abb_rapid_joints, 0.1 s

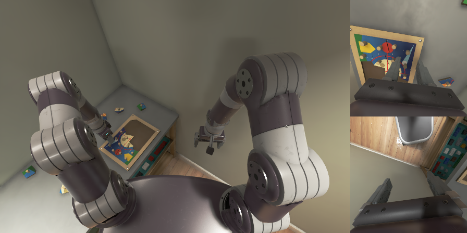R joints -14 15 30 121 0 13 14, 327 -123 922, 0 0 -100, 0 100 0, 94. L joints 32 34 42 87 1 17 -65, 373 382 827, 1 0 -100, 53 85 0, 43. Torso joints 739. Base. Camera 13 5 1602, 56 3 -83, 6 -100 0
T_ROB_R: MoveAbsJ [-13.7,15.1,30.3,121.4,0.2,13.2,13.5], vmax, fine, tool0;
T_ROB_R: g_MoveTo 94.0;
T_ROB_L: MoveAbsJ [32.0,34.0,41.8,86.8,1.1,17.2,-64.8], vmax, fine, tool0;
T_ROB_L: g_MoveTo 42.5;
Set_torso [738.5];
Set_base [0.0,0.0,0.0];

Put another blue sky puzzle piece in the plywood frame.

T_ROB_R: MoveAbsJ [-13.7,15.1,30.3,121.4,0.0,13.2,13.8], vmax, fine, tool0;
T_ROB_L: MoveAbsJ [41.3,35.2,40.2,84.9,-0.2,19.2,-63.9], vmax, fine, tool0;
T_ROB_L: g_MoveTo 54.5;
